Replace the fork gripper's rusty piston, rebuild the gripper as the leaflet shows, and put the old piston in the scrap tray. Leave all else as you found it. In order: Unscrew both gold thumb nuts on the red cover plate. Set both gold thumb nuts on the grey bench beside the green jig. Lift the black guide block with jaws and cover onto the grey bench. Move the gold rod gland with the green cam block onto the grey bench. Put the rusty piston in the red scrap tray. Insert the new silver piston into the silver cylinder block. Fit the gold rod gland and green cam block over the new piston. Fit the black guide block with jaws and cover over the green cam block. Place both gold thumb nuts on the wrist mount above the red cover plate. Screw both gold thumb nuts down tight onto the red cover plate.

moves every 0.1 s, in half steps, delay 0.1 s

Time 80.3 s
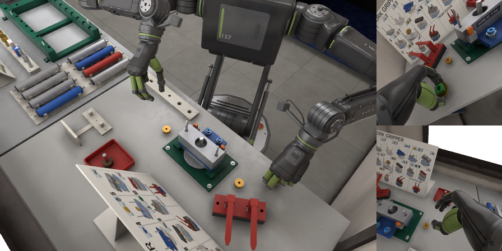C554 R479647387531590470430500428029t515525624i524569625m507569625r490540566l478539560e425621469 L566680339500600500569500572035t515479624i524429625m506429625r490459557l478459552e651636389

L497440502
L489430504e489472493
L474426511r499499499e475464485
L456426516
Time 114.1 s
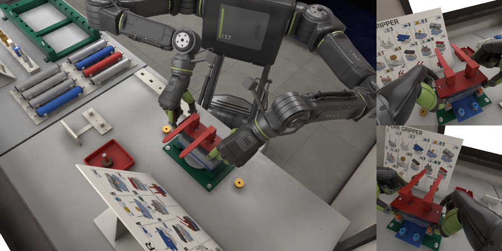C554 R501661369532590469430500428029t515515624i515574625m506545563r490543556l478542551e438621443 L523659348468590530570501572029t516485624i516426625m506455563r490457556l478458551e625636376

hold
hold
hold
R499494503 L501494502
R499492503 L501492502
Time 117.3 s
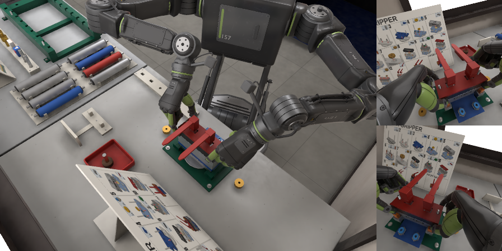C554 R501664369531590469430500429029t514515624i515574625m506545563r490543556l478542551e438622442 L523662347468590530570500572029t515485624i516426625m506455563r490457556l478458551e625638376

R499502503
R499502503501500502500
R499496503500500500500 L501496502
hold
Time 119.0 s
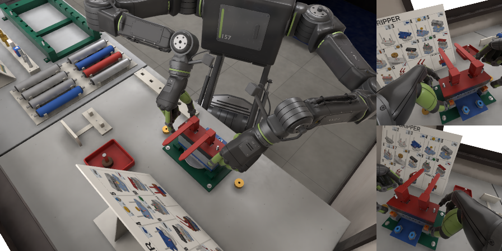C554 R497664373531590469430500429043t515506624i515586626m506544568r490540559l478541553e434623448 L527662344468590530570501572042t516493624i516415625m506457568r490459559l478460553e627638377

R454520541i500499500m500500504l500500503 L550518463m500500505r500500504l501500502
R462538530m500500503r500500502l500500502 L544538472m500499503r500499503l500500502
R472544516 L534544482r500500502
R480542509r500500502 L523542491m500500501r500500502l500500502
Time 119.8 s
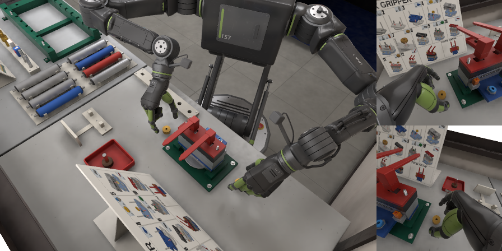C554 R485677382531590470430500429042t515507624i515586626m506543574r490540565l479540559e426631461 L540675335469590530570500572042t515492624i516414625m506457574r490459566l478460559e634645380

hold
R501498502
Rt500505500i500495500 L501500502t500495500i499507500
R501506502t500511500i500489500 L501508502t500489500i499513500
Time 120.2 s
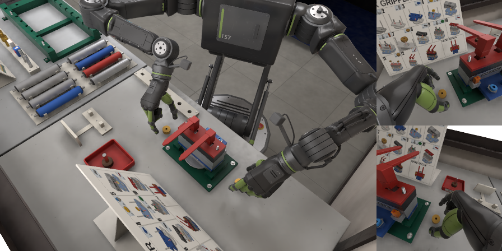C554 R485677382531590470430500429040t515508624i515584626m506543574r490540566l478539560e426631461 L540675335469590530570500572040t515491624i515416625m506457574r490459566l479461559e634645380

R499514503t500511500i500489500 L501516502t501489500e500502500
R499520503t500502500i500498500 L503520501t501498500i501503500e500504500
R499520503t501510498i501490498m500500498r500500498l501501498 L503520501t501490498i502510498m500500498r500500498l500500498e500504500
R499520503t500502500i500498500m500500501r500500501l501500500 L501520502t500498500i500501500m500499500r500501500l500500501e497508499
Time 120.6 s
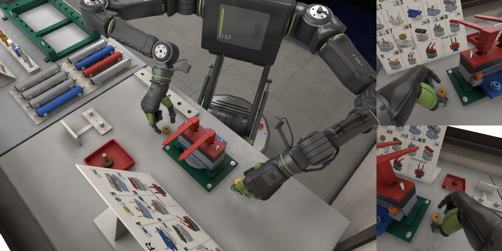C554 R485681382531590470430500429025t515518624i515574625m506543573r490540565l479539559e426633461 L541680335469590530570500572024t516481624i516427625m506457574r490460566l479461559e634646381

R499518503t500499500m500500501r500500501 L501516502500498500500i500502500l500500501
R499514503t500506499i500493499m500501500r500500499l500500499 L501514502t499502501i499497501m500500501r500500501l500500501
R501510502t500501500i500501500m500501500r500501500l500500501 L501510502
Ri500502500r500500501l500500501 L500506500
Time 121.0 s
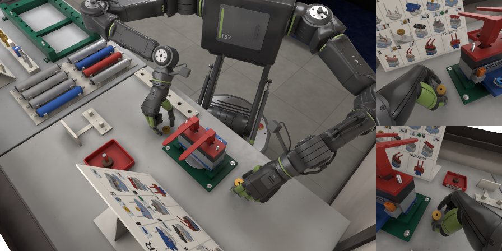C554 R485685382531590470430500429018t515523624i515568625m506544573r490540565l479539559e426635461 L541683335469590530569500572023t515480625i515428625m506456574r490460566l479461560e635648381

R501500502t500497501m500500501r500500501l500500501
hold
hold
Rt500506500i500495500 Lt500494500i500505500
hold
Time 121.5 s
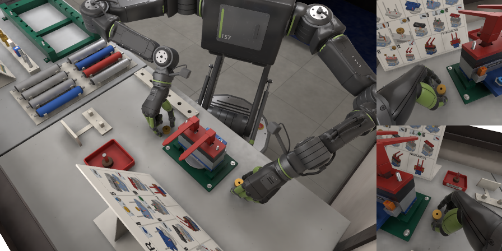C554 R485685382531590470430500429021t515522624i515572625m506544574r490540566l479539560e426635461 L541684334468590530569500572021t515478625i515428626m506457574r490460566l479461560e634648381

Rt500506500i500495500 Lt500494500i500505500
Rt500504500i500495500 Lt500495500i500506500
Rt500504500i500495500 Lt500495500
Rt500504500i500495500 Lt500495500i500506500
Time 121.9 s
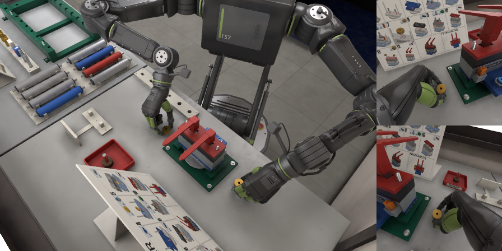C554 R485685382531590470430500429012t515528625i515566626m506544574r490540566l479539560e426635461 L541683334468590530569500572012t515472625i515434626m506457574r490460566l479461560e634648381

Rt500503499i500497499 Lt500496499i500505499
Rt501509497i501491497m500500498r500500498l500500498 Lt501490497i502511497m500500498r500500498l500499498
Rt501516495i502485495m500500497r500500497l501500497 Lt502483494i503517494m500500497r500500497l501500497
Rt501517495i502484495m500500497r500500497 Lt502482494m500500497r500500497l501500497
Rm500500497r500500497l501501497 Lt501481494i502518494m500500497r500500497l501499497
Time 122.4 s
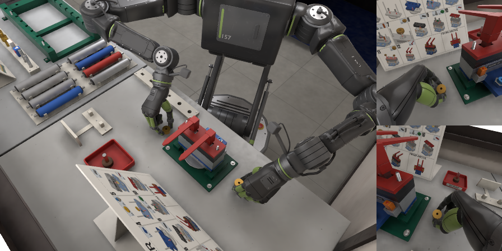C554 R485685382531590470430500429010t515529624i515564625m507544572r490540564l479539558e426635461 L541684334469590530569500572010t515471624i516436626m506457572r490460564l479461558e634648381

Ri503484495m500500497r500500497 Lm500500497r500500497l501500498
Rm500500497r500500497l500500498 Lt502482495m500500497r500500497l500500498
Rm500500497r500500497l500500498 Lm500500497r500500497l500500498
hold
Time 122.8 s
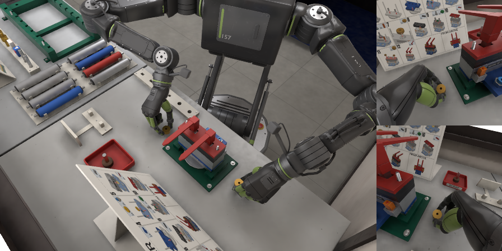C554 R485685382531590470430500429010t514529624i516564625m507544568r490540560l479540555e426635461 L541684334468590530569500572009t515471624i515436626m506456568r490460560l479460555e634648381

R501494502t503517495m500500497r500501497l500501498 L501494502m500500497r500499497l500499498
R501478502 L501478502
R501460502m500500497l500501498 L499458503m500500497l500499498
R501440502e499464503 L498438504m500499498r499499499
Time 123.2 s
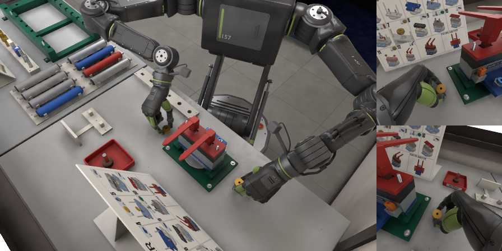C554 R485682382531590470430500429010t515530624i516564625m507544565r490541557l479541552e426634461 L541681334468590530569500572009t515471624i515436626m507456565r491459557l479459552e634646381

R504424500m500501498r500501499l500501499 L493424504
R512414497 L488416507
R518414494 L481414511m500499499r500498499l500499500e478454487
R519420493r499502499 L479418512
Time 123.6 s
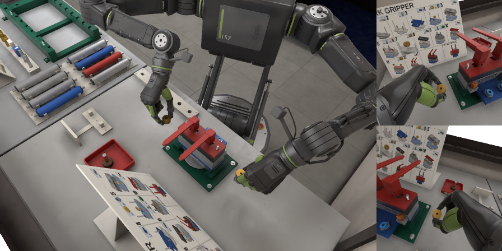C554 R487666381531590469430500429010t515530624i516564625m507545563r490542556l478542551e428624459 L539664335468590530569500572010t515471624i515436626m507455563r490459557l478459551e632639379

R520426491 L478426513
R528440484 L470440520
R532458476 L467456526
R535478472 L465478532
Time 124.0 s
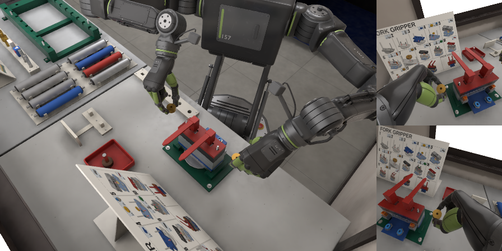C554 R492652378531590470430500429010t515530624i516564625m507545563r490543556l478542551e432617453 L533650339468590530569500572010t515471624i515436626m507455562r490457556l478458551e627632377

R534492471 L467494531
R529500474 L471500529
R525504479 L476500526
R519502484 L483500522
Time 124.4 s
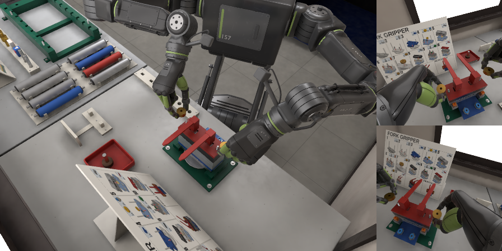C554 R498651371531590470430500429010t515530624i516564625m507545563r490543556l478542551e438616445 L526649345468590530569500572010t515471624i515436626m507455562r490457556l478458551e624632376

R514500489 L487500517
R507500496499500498500
hold
hold
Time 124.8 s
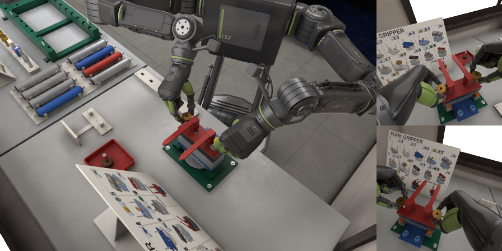C554 R501651369531590470430500429010t515530624i516564625m507545563r490543556l478542551e439616443 L524649348468590530569500572010t515471624i515436626m507455562r490457556l478458551e623632376

hold
L500500500
R502498503 L500504500
R502502503 L498506501
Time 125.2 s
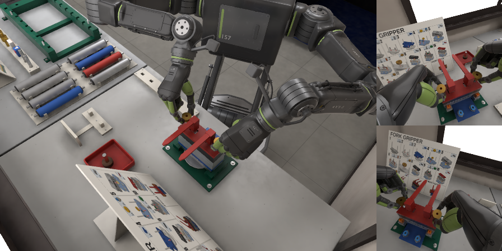C554 R501651369531590469430500429010t515530624i516564625m507545563r490543556l478542551e439616443 L523650347468590530569500572010t515471624i515436626m507455562r490457556l478458551e623632376

R500506504 L499506503
R499506503 L501508502
R499506503 L501508502
R501508502 L501508502
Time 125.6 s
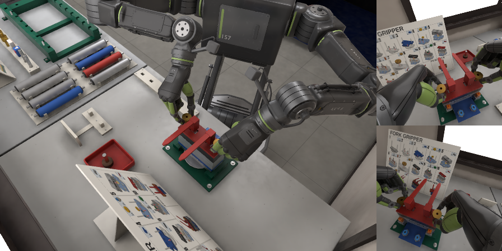C554 R501653370531590469430500429010t515530624i516564625m507545563r490543556l478542551e439617443 L523652347468590530569500572010t515471624i515436626m507455562r490457556l478458551e623633376

R501508502 L499508503
R501508502 L499508503
R501508502 L501508502
R499506503 L501504502
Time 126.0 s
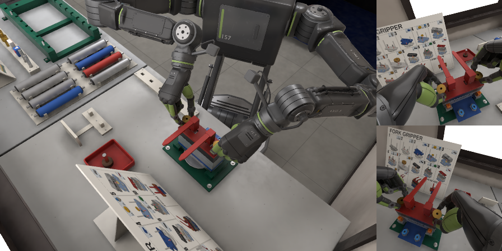C554 R501655370531590469430500429010t515530624i516564625m507545563r490543556l478542551e439618443 L523654347468590530569500572011t515471625i515437625m507455562r490457556l478458551e624634376

hold
R501496502 L499498503
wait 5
Rt502508498i501492498 Lt500490498i501509498
Rt501500500i500499500 Lt501500500i500501500
Rt500498500i500502500 Lt500502500i500498500
Rt500496500i500504500 Lt500504500i500496500
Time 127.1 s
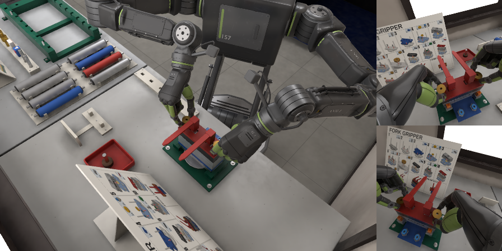C554 R501656370531590469430500429011t515529624i516565626m507545563r490543556l478542551e438618443 L523654347468590530569500572012t515472625i515436626m507455562r490457556l478458551e624634376

Rt500492500i500507500m500499503r500499502l500499501 Lt500508499i500491499m500500502r500501502l500501501
Rm500499506r501496503l500500503 Lm500503504r500503503l501502505
Rr500499505l500499503 Lt500504500i500495500m500502507r500501505l500501503
Ri499501500m500500506r500499503l501498506 Lm500502508r500501503l501502503
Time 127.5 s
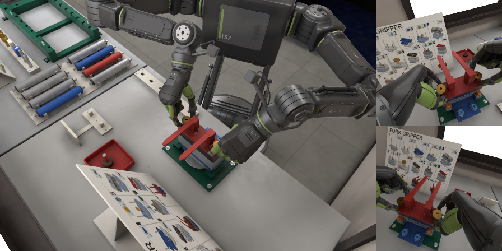C554 R501655370531590469430500429022t515521624i516573626m507544567r490540558l478541553e439618443 L523654347468590530569500572023t515480624i515427625m507457565r490459559l478460554e624635376

R491498517m500500505r500501505 L509496488t500499500m500500506r500500502l501502503
R478496541m500499505l500500503 L522492462t500499500i500501500m500499504r500500502
R467496526m499500502r500501503l500500502 L532492476r500500502l500500502
R463496477m499500501r500500502 L537494527r500500502l500500502
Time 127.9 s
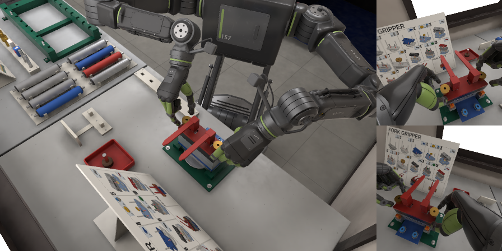C554 R499655373531590469430500429023t515520624i515573626m507544573r490541563l478539558e436618446 L526654343468590530569500572023t515480624i515426626m507457573r490459562l479461557e624635376

R479498457 L526496548m499500501r500500502
R505498474m500500501r500499501 L500498528r500500502
R518498492r500499501 L483498510m500500501r500500502
R521498497 L476498507
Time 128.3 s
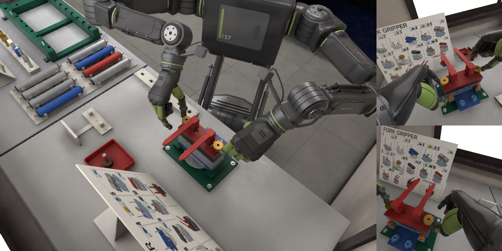C554 R495655368531590470430500429023t511520624i515573626m506544574r490541565l478539559e436619446 L530653348468590529569501573023t515479624i514427625m506457574r490459565l479462559e629635378

R520500495t505501501 L477498511
R517500490t506502501 L480500517
R513500487t507504501 L486500520i502504500
R509498483t507506500 L490498522i502506500
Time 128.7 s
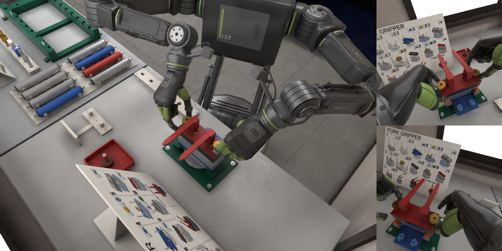C554 R499655367532590470430501428028t512515625i515573626m506543574r490540566l478539559e438619443 L526653350468590529569501573025t515479624i514422626m506456574r490459566l479462559e626635377

R514498496t506508500 L483498507i502508499
R530498524t505510499 L467500480i501510499
R530496538t502508499 L469498467i501507499
R509498532t498500500 L492498475i499500500
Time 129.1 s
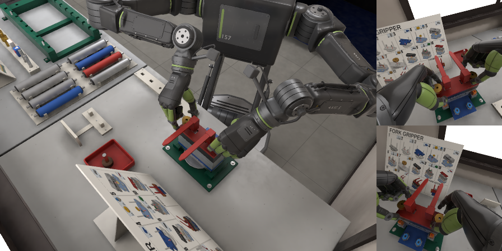C554 R504655368531590469430500429020t519523625i515573626m506543574r490540566l478539559e440618441 L521653348468590530569500572021t515479624i516430625m506456574r490459566l479462559e620635375

R493498520t496497500 L510496485i499497500e501494502
R490498518 L514498485
R491498519i500496499 L510496482t497496499i500498500
R495498519i500494499 L506496483t497494499
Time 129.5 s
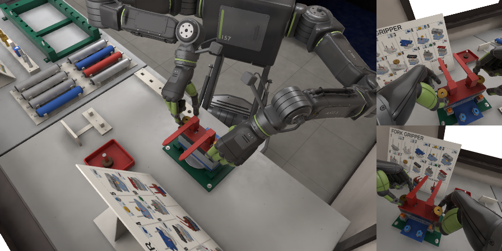C554 R502655372531590469430500429024t515521625i515577626m506544574r490540566l478539559e438619443 L522653345468590530569500572027t517484625i515428625m506456574r490459566l479462559e621634376

R502500520i500493499 L500498481t497492499
R507500519i501492499 L496498481t498490499
R497500515 L505498488t499489499
R474500506i501491499e484498524 L527498498t501489499
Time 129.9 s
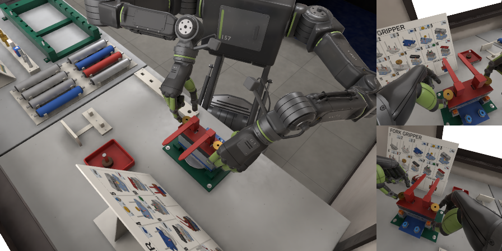C554 R502655376531590469430500429024t515521624i514577626m506544574r490540566l478539559e437619444 L522653341469590530569500572027t513484624i515427625m506456574r490459566l479462559e620634375

R459498485i501493499 L544498520t502493499
R457498455i500501500 L546496550t502501500
R474500452i500503501 L527498554t502505501
R501498474i499504501 L498498529t501505501
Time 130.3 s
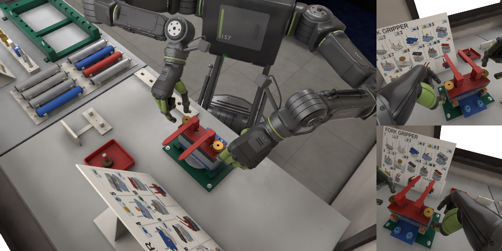C554 R494655370532590470430500429021t515521624i516570625m506544574r490540566l478539559e435620447 L530653347468590530569501572018t514475624i515427625m506456574r490459566l479462559e630635378

R518498492 L480498509
R521498497 L475498508
R520498495t505499501 L478500513i501500501
R520498491t508500501 L481500516
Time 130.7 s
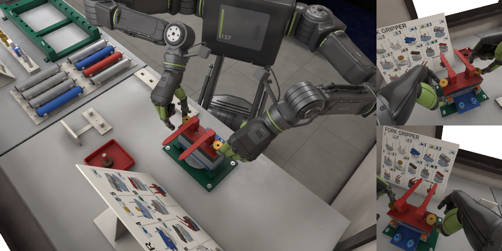C554 R496655368531590470430500428022t509521624i515573626m506544574r490540566l478539559e436619445 L528653348468590529568501573023t515479624i514425625m506456574r490459566l479462559e628635377

R517498485t509502501 L488500519i501505500
R510498482t510505500 L492500521i501507500
R516498495 L483500507i501508499
R531498526t505509499 L467500480i502510499
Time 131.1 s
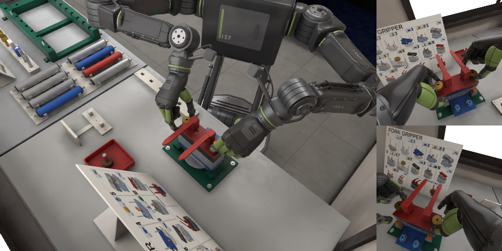C554 R500655365532590470430500428028t517515625i515573626m506544574r490540566l478539559e440619441 L525653351468590530569501573025t515479624i514422626m506456574r490459566l479461559e625635377

R528496539t501506499 L469498467i501508499
R508496530t497501500 L492496475i500501500
R492498521t496499500 L510496485i499497500
R490500518t496498500 L514498485
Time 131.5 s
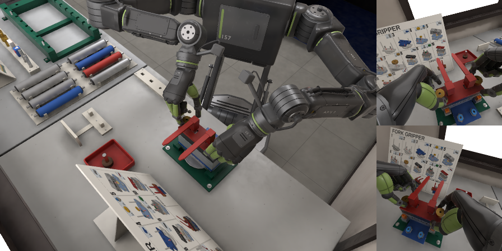C554 R504655371531590469430500429022t518522624i515575626m506544574r490540566l478539559e439618442 L521653346469590530569500572024t517482625i516430625m506456574r490459566l479462559e621635375

R492500518i500496499 L510498482
R498500520i500495499 L505498481t497495499
R501498521i500494499 L499498482t497493499e491494496
R505498520i500493499e498498504 L494498482t497491499e487492498
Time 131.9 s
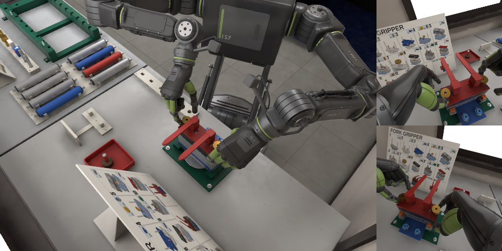C554 R502655374531590469430500429025t515521624i515577626m506544574r490540566l478539559e437618444 L522653343469590530569500572028t515485625i515427625m506456574r490459566l479462559e620635375

R497500515i501492499e496496509 L505498488t499490499
R474500506i501491499e484504524 L528500500t502490499
R459498485i501493499 L544496520t502493499
R457498455i500500501 L546496550t502501500
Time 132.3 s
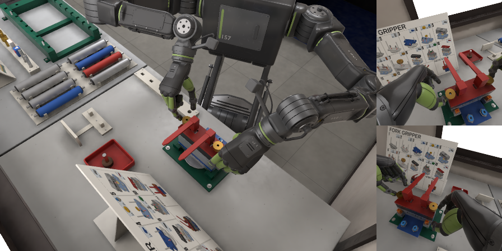C554 R500655376531590469430500429021t515521624i515571625m506544574r490540566l478539559e436618447 L525653340468590530569500572020t513477624i515427625m506456574r490459566l479461559e622634376

R473500451i499503501 L526498552t501504501
R503498473 L498500529
R518498492i500502500 L481500511
R522498498 L477498509
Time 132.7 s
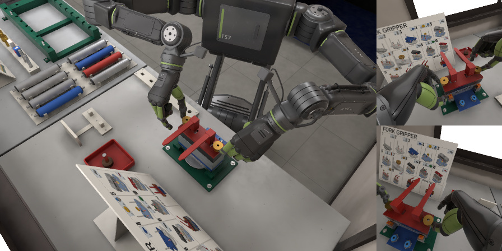C554 R495655368531590470430500429021t511521624i515572626m506544574r490540566l478539559e436620446 L530653348468590529569501573022t515479625i514427625m506456574r490459566l479461559e629635378

R521498497t506499501 L477498511
R518498492t508499501 L480500517
R515498486t509501501 L486500520i502505500
R510498482t509505500 L492500521i502506500
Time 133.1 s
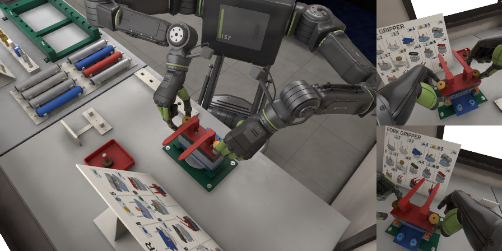C554 R499655367532590470430501428028t511515625i515573626m506544574r490540566l478539559e438619443 L526653350468590529569501573025t515479625i514422625m506456574r490459566l479462559e627635377

R516498495t508508500 L483500507i502508500
R531498526t505509499 L467500480i502510500
R530496538t502507499 L469498467i501508499
R508498530t497501500 L492498475i499500500
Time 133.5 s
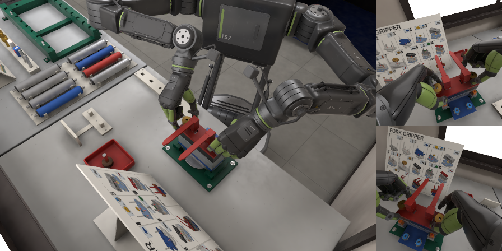C554 R504655369531590469430500428021t520522624i515573626m506544574r490540566l478539559e440618440 L521654348468590530569500572021t515479625i516430626m506456574r490459566l479461559e621635375

R492498521t496498500 L510498485i499497500
R490498518t496498500 L514498485
R492498518i499496499 L510498482
R496498521t499499500i499495499 L505498481t497495499
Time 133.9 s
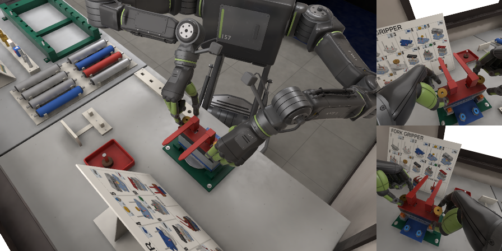C554 R503655372531590469430500429024t516521624i515577626m506544574r490540566l478539559e439618443 L522654345468590530569500572026t517483625i515428626m506456574r490459566l479461559e621635375

R501498521i499493499 L499498482t497493499
R507500519i500492499 L494498482t498491498
R496500514i501492499 L505498488t500490498e499494498
R474500506i502491499 L528498500t502490499
